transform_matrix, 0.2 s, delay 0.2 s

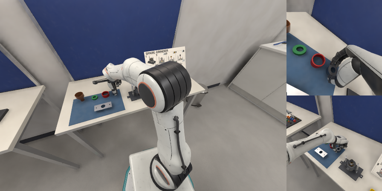R 663 227 32, 0 0 -100, 99 10 0, 40, tips 21 30 177, 34 91 178, 9 92 178, -14 57 91, -30 56 82. Camera 20 137 592, 68 -17 -72, -25 -97 0
matrix: -0.105 0.994 -0.001 0.663 0.994 0.105 -0.004 0.227 -0.004 -0.002 -1.000 0.032; gripper: 0.040; thumb: 0.021 0.030 0.177; index: 0.034 0.091 0.178; middle: 0.009 0.092 0.178; ring: -0.014 0.057 0.091; little: -0.030 0.056 0.082

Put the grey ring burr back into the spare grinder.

matrix: -0.105 0.994 -0.001 0.662 0.994 0.105 -0.005 0.228 -0.004 -0.002 -1.000 0.047; gripper: 0.025; thumb: 0.023 0.051 0.173; index: 0.032 0.079 0.175; middle: 0.009 0.083 0.175; ring: -0.014 0.058 0.085; little: -0.030 0.057 0.077
